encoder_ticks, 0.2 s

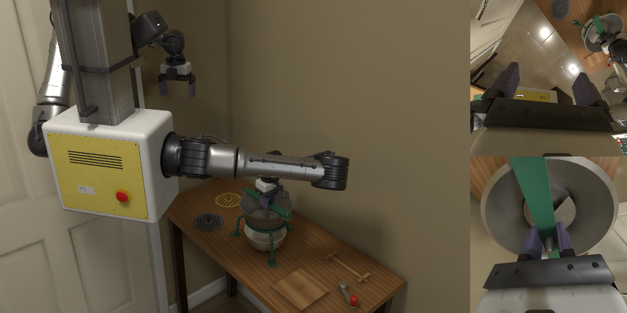R joints 62 75 -89 120 -109 69 -5, 383 -371 198, 3 4 -100, -80 60 0, 28. L joints 148 7 -116 101 -33 73 -110, 377 -42 604, 0 0 -100, 0 -100 0, 94. Torso joints 482. Base. Camera -912 -600 1069, 86 23 -46, 26 -97 -1
2758,2902,1038,3418,804,2834,1991,28,3727,2126,726,3192,1668,2875,798,94,482,0,0,2048

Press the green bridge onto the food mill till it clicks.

2760,2903,1039,3420,801,2835,1993,40,3727,2126,726,3193,1668,2874,798,94,482,0,0,2048
